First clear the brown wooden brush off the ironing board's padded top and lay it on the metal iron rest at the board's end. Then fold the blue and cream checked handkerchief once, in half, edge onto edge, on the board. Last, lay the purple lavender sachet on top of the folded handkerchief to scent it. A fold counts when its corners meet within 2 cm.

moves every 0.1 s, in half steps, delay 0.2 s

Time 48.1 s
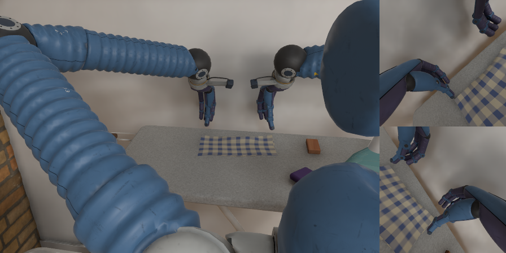C527 R559613482500600498486502599069t515500643i523584642m506584642r490585638e675554404 L510615498500600497478497402021t515476644i523440642m506440642r489439637e412531399

R523490391500482500500t500488499i500511500m500511500r500511500e555494464 L459456485
R523490391500482500500t500490500i500511500m500511500r500511499e555496462 L453456484
R525490392500482500500t500491498i500507500e555496460 L453456482
R526492394498484502500 L455456484
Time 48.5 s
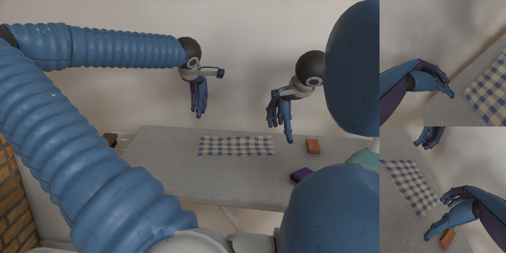C527 R564612463501600499476501597094t515488643i523597642m506596642r489597638e685553398 L503607495500600497478497402021t515476644i523440642m506440642r489439637e407531394

R526490394498484502500r500501500 L455456484
R524498398500484500500 L457462483
R521510409500488500500 L463464485
R516520427498492500500 L471470490
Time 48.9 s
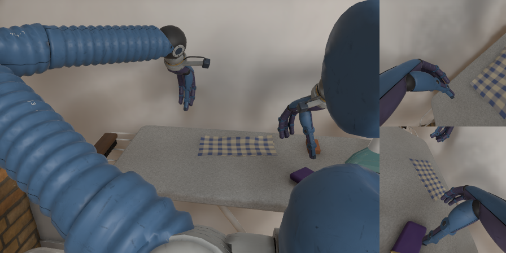C527 R570611439500600500463500593105t515481641i523602642m506602642r489603637e699552387 L492598492500600497478497402021t515476644i523440642m506440642r489439637e398534384

R512524451e517512489 L481478492
R508520473498498500500e510508495 L488486495
R503510486
hold
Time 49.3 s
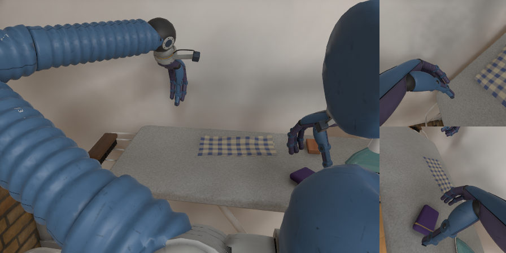C527 R572616428500600500460500591106t515481641i523602642m506602642r489603637e704554383 L487594490500600497478497402021t515476644i523440642m506440642r489439637e395535381

hold
hold
hold
R500510496500494500500t500504500i500497500m500497500r500496500
R500524496500490500500t500505500i500495500m500495500r500494500
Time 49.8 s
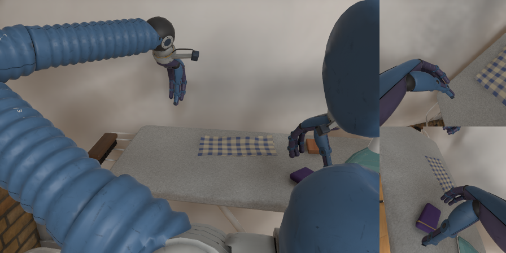C527 R572616427500600499460501591106t515481641i523602642m506602642r489603637e704554383 L487594490500600497478497402021t515476644i523440642m506440642r489439637e395535380

R500538498500490500500t500505500
R498540498502492500500t500509502i500495500
R498532498t500501500i500499500
R500522496500498500500
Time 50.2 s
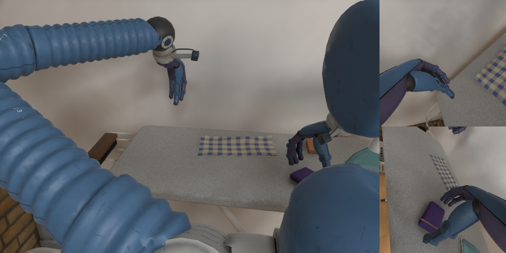C527 R572622427501600499454501589096t515486641i523597642m506597642r489597637e705558384 L487594490500600497478497402021t515476644i523440642m506440642r489439637e395535380

hold
hold
R502498498
hold
